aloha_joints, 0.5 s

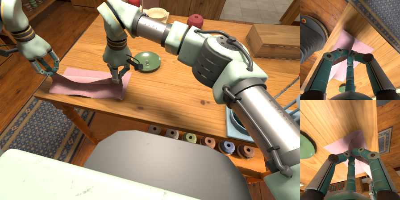R joints 84 -19 -82 60 -132 106 97, 463 235 892, -1 15 -99, -61 78 12, 0, tips 0 -2 147, 12 8 146, -2 7 148. L joints 62 75 -55 96 -138 122 45, 428 505 893, 0 0 -100, 38 92 0, 0, tips 0 3 146, 9 -7 146, -7 -3 146. Torso joints 310. Camera 95 21 1333, 54 13 -83, 23 -97 0
[1.088, 1.307, -0.964, 1.684, -2.416, 2.128, 0.777, 0.00, 0.000, 0.003, 0.146, 0.009, -0.007, 0.146, -0.007, -0.003, 0.146, 1.467, -0.337, -1.424, 1.041, -2.299, 1.851, 1.691, 0.00, 0.000, -0.002, 0.147, 0.012, 0.008, 0.146, -0.002, 0.007, 0.148, 0.310]

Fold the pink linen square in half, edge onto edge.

[1.060, 1.214, -0.980, 1.528, -2.441, 2.051, 0.751, 0.29, 0.000, -0.026, 0.124, -0.025, 0.014, 0.113, 0.027, 0.016, 0.113, 1.393, -0.354, -1.393, 0.853, -2.273, 1.717, 1.554, 0.33, 0.000, 0.030, 0.122, -0.021, -0.012, 0.115, 0.035, -0.020, 0.107, 0.310]
